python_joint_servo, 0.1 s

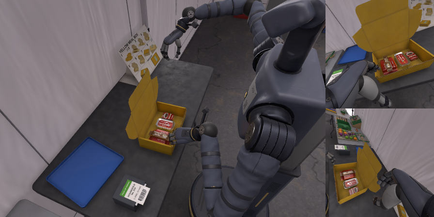R joints 122 71 -122 103 -59 51 164, 512 -289 1131, -11 17 -98, 76 64 3, 36, tips 16 23 124, 21 73 125, 4 75 125, -12 75 121, -28 77 109. L joints 9 30 -57 136 -6 -86 78, 345 43 909, 3 -31 -95, -99 -13 1, 92, tips 15 7 124, 21 -99 126, 4 -101 126, -13 -103 121, -28 -97 106. Torso joints 780. Base. Camera 218 621 1759, 25 -63 -73, -94 -34 -3
right.servo_j([2.122, 1.236, -2.136, 1.792, -1.037, 0.882, 2.860])
right.gripper.move(0.036)
right.move_thumb(0.016, 0.023, 0.124)
right.move_index(0.021, 0.073, 0.125)
right.move_middle(0.004, 0.075, 0.125)
right.move_ring(-0.012, 0.075, 0.121)
right.move_little(-0.028, 0.077, 0.109)
left.servo_j([0.149, 0.531, -1.002, 2.374, -0.107, -1.508, 1.361])
left.gripper.move(0.092)
left.move_thumb(0.015, 0.007, 0.124)
left.move_index(0.021, -0.099, 0.126)
left.move_middle(0.004, -0.101, 0.126)
left.move_ring(-0.013, -0.103, 0.121)
left.move_little(-0.028, -0.097, 0.106)
torso.move(0.780)
base.move(0.000, 0.000, 0.000)

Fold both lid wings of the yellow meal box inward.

right.servo_j([2.025, 1.248, -2.115, 1.675, -0.877, 0.874, 2.746])
right.gripper.move(0.039)
right.move_thumb(0.015, 0.019, 0.125)
right.move_index(0.021, 0.074, 0.125)
right.move_middle(0.004, 0.074, 0.125)
right.move_ring(-0.012, 0.076, 0.121)
left.servo_j([0.117, 0.736, -0.891, 2.400, 0.056, -1.247, 1.409])
left.gripper.move(0.077)
left.move_thumb(0.015, 0.002, 0.125)
left.move_index(0.021, -0.088, 0.126)
left.move_middle(0.004, -0.089, 0.126)
left.move_ring(-0.013, -0.089, 0.121)
left.move_little(-0.028, -0.092, 0.108)
